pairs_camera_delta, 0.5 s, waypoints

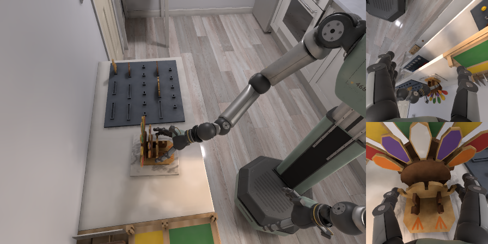R -111 109 997, -89 30 34, -5 -81 58, 116, tips 0 -68 145, 23 79 145, 0 65 147, -23 86 142. L 327 301 749, -34 28 90, -69 57 -44, 126, tips 0 76 145, 23 -74 147, 0 -74 147, -23 -74 147. Base. Camera 954, 4 -58 -81

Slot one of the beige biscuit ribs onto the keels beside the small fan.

R: position x=+0 y=+0 z=+0 grip=+4 thumb thumb_x=+0 thumb_y=-2 thumb_z=+0 index index_x=+0 index_y=+1 index_z=+0 middle middle_x=+0 middle_y=+1 middle_z=+0 ring ring_x=+0 ring_y=-1 ring_z=+1 | L: position x=+0 y=+0 z=+0 | base forward=+0 left=+0 turn_left=+0.0
